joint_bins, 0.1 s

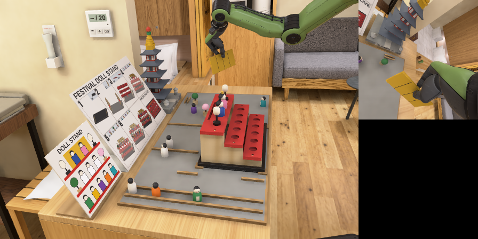R joints 29 40 83 -108 29, 469 -526 225, -44 -10 -89, 53 -83 -17, 0, tips 15 37 124, 16 54 126, 6 45 65, -10 42 57. Torso joints 890. Base. Camera 775 776 592, -7 -89 -45, -99 12 -7

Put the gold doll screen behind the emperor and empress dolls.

128 128 128 128 128 0 128 128 128 128 128 128 128 128 128 128 128 128 128 127 128 129
